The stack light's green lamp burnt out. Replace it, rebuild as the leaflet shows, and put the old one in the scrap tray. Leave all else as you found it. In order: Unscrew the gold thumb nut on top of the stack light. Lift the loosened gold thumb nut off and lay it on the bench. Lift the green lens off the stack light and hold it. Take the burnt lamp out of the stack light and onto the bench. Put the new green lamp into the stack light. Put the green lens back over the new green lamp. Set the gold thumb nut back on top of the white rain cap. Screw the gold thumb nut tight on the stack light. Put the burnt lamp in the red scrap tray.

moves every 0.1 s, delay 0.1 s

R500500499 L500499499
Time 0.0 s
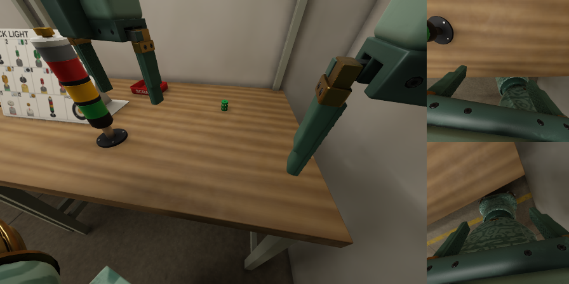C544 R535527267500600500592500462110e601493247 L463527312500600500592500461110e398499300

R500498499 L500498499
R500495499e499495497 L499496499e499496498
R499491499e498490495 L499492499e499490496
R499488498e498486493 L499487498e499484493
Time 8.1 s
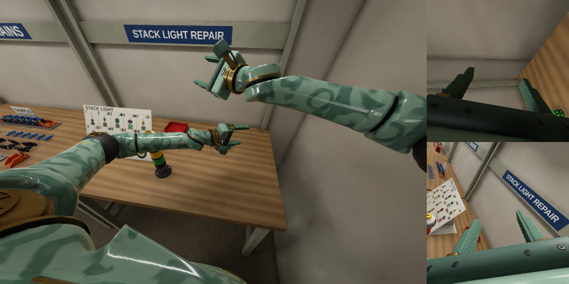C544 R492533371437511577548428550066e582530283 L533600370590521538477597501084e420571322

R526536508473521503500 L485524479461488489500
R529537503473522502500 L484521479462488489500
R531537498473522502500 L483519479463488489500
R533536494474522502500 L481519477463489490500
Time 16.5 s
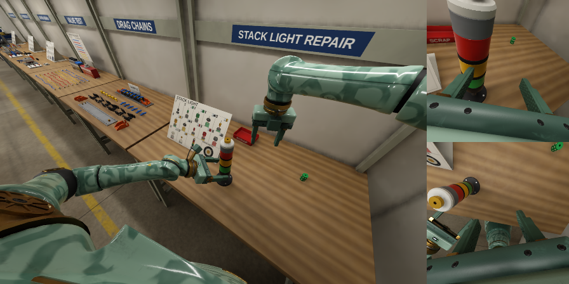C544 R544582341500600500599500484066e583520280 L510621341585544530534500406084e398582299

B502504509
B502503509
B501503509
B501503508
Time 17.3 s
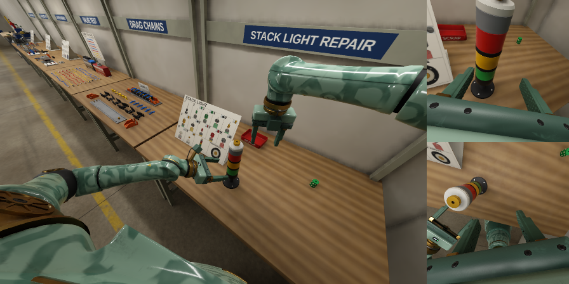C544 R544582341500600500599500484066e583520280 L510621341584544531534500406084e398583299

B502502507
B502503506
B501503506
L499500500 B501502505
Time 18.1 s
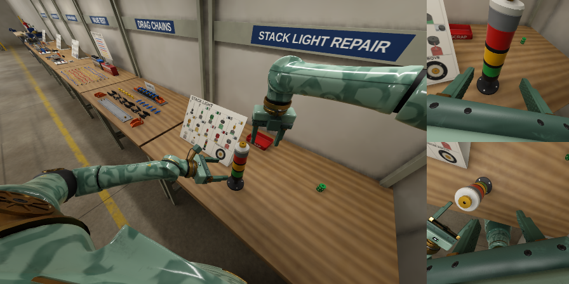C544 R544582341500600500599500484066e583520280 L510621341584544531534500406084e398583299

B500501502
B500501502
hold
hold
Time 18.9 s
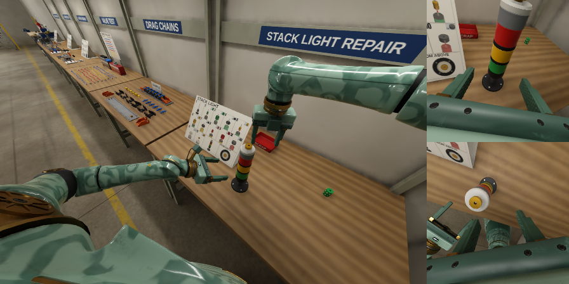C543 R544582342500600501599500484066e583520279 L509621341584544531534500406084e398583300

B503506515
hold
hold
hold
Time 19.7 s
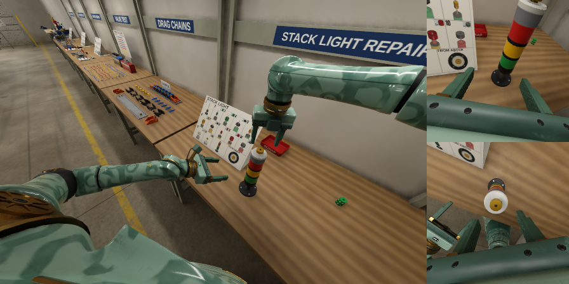C544 R544582341500600500599500484066e583520280 L510621341585544531534500406084e398583298

hold
hold
hold
R499503502500501500484
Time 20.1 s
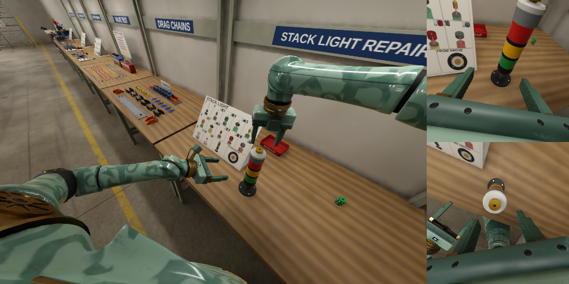C544 R544582341500600500599500484066e583520280 L510621341584544531534500406084e398583299

R500507504500502500500
R499516507500503500500
R498523508500503500500
R498524506500502500500
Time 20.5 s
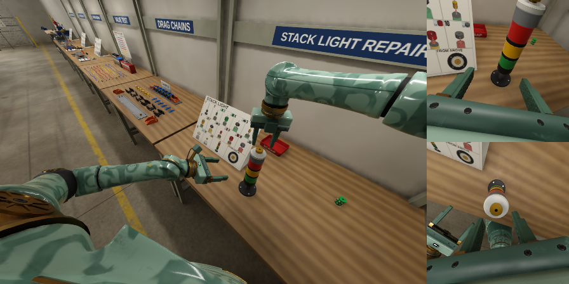C544 R543587344500600500598500481050e581522282 L510621341584544531534500406084e398583299

R500521503
R500515500
R500509499
hold
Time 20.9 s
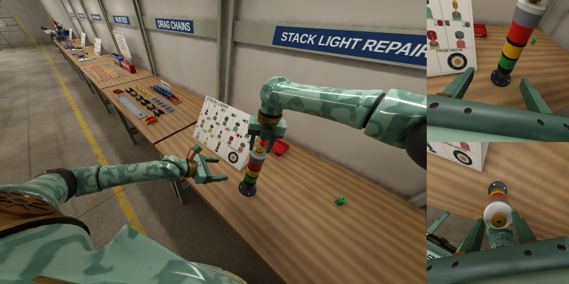C544 R543595345500600500598500479050e579528283 L510621341584544531534500406084e398583299

R500501500
hold
R500499500500500500460
R500499499500500500460
R500500499500500500460
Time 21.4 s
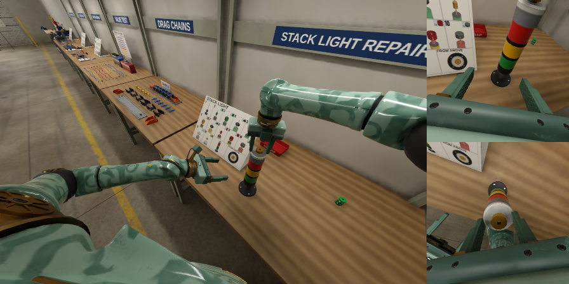C544 R543596345500600500598500479050e579529283 L510621341584544531534500406084e398583299

R499500500500500500473
hold
hold
hold
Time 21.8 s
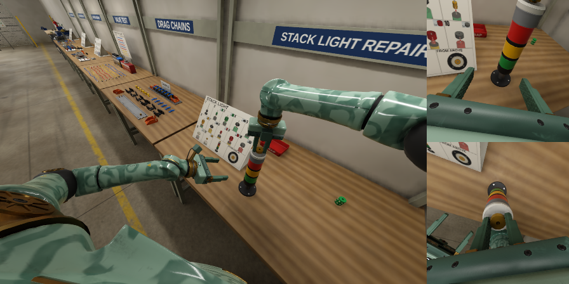C544 R543596345500600500598500479026e579529284 L510621341584544531534500406084e398583299

hold
R498500500500478501500
R498500500500456501500
R498500500499447501500
R498500500499446501500
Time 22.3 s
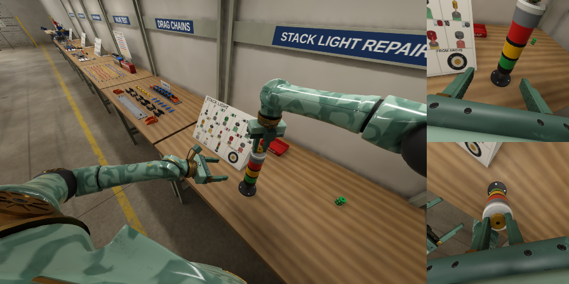C544 R543596345500600500598499519026e580531283 L510621341584544531534500406084e398583299

R499500500499445501500e502511500
R499500500500445501500
R499500500499445501500
R499500500499445501500
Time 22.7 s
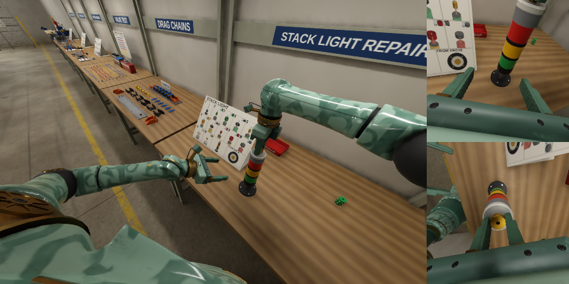C544 R543595345500600500556500583026e581536284 L510621341584544531534500406084e398582299

R499500500499445501500
R499500500499446500500
R499500500500446500500e500509500
R499499501499446500500
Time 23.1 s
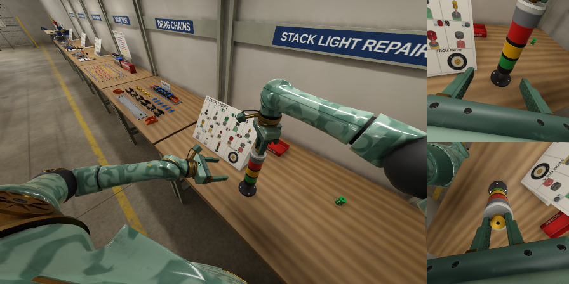C544 R543595345500600500480500598026e581541284 L510621341584544531534500406084e398582299

R499499501499445501500
R499499501499446501500
R499499501500445500500
R498499501500445500500
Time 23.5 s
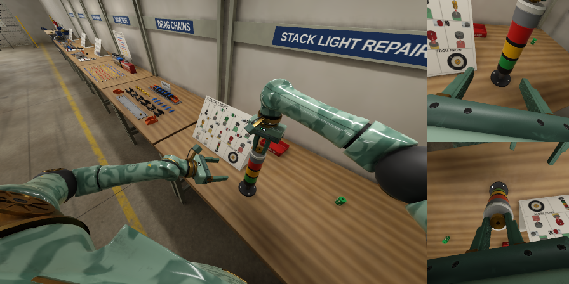C544 R543596345500600499417500555026e581545283 L510621341584544531534500406084e398583299

R498499502500445500500
R498499502500445501500
R498499502500445501500
R498499501500446501500
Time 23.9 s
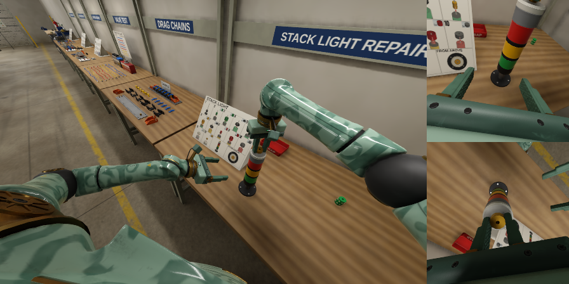C544 R544595345500600499402500479025e579550283 L510621341584544531534500406084e398583299

R498499500500445501500
R497499501500449501500
R497499501500467501500
hold
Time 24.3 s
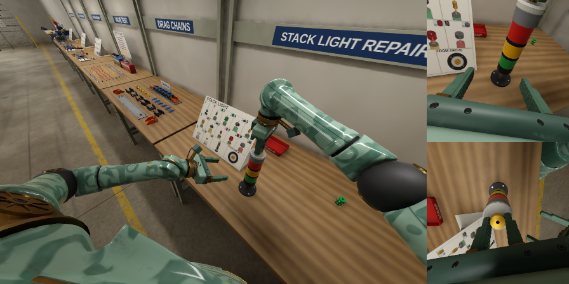C544 R544595345501600500442500418025e578554283 L510621341584544531534500406084e398583299

hold
hold
R498499500500500501516
hold
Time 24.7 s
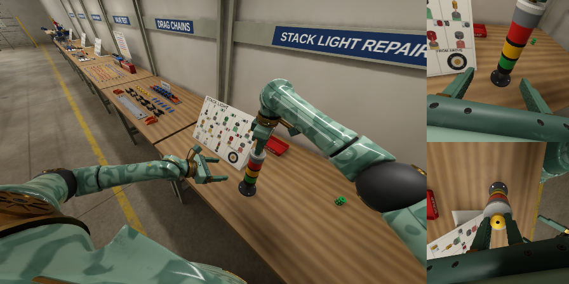C544 R544595345500600500446500416026e578554283 L510621341584544531534500406084e398583299

hold
R500500500500500500500
R500500500500512500500
R500500500500534500500
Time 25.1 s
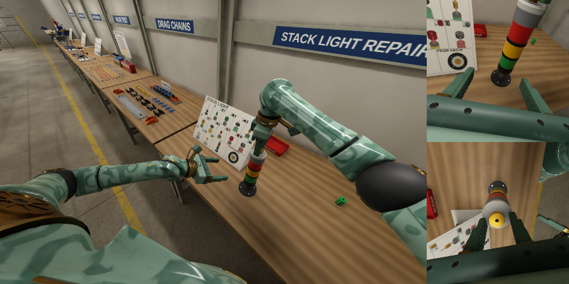C544 R543595345500600500445500417041e578554283 L510621341584544531534500406084e398583299

R500499499500551500500e505488501
R501499499500557500500
R501499499501557499500
R500500499501557500500
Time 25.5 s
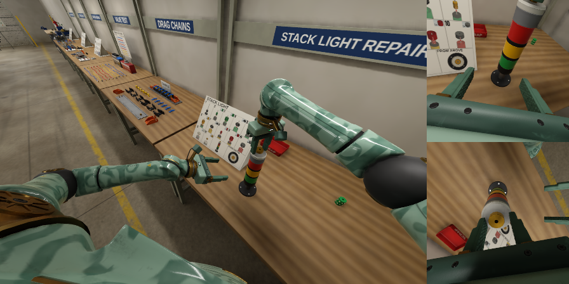C544 R543596345500600500403500475041e579550283 L510621341584544531534500406084e398583299

R500499500501557500500
R500499500500556500500
R500499500500557500500
R500500499500557500500
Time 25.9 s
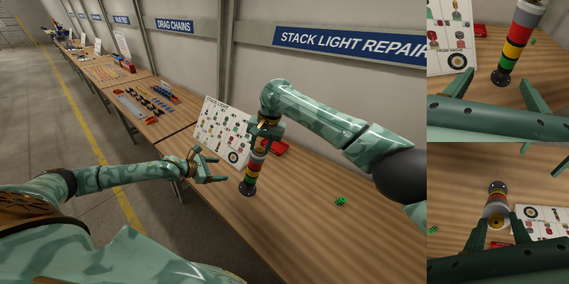C544 R543595345500600500416500554041e580546283 L510621341584544531534500406084e398583299

R501500499501558500500
R500500499501557500500e502486501
R500499500500557500500
R500499500500556500500
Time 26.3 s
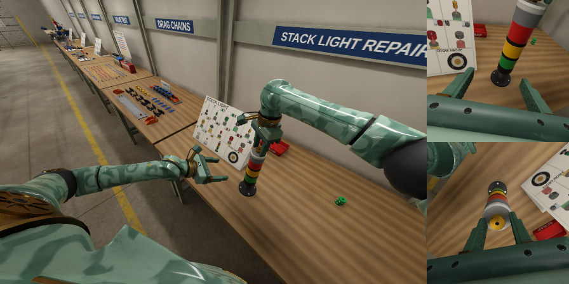C544 R543596345500600500484500599041e581541283 L510621341584544531534500406084e398582299

R500499499500557500500
R500499499500557500500
R500499499500557500500
R500499500500557500500
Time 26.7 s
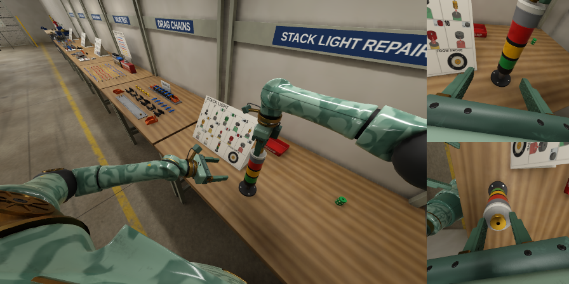C544 R543595345500600500563500577041e581536283 L510621341584544531534500406084e398582299

R500499500501556499500e497486500
R500500499501557499500
R500499499500556500500
R501499500500556501500
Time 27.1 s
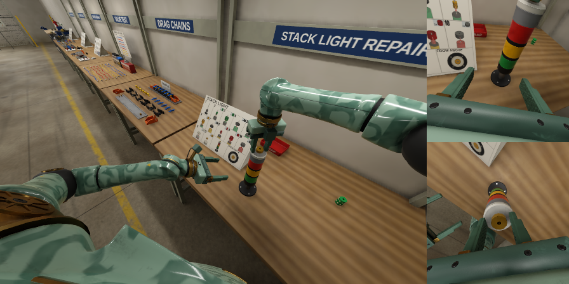C544 R543595345501600500600499505041e580531283 L510620341584544531534500406084e398582299

R501500500501556500500e495485499
R500499499501557499500
R500499499501557500500
R500499499501556500500e498496501
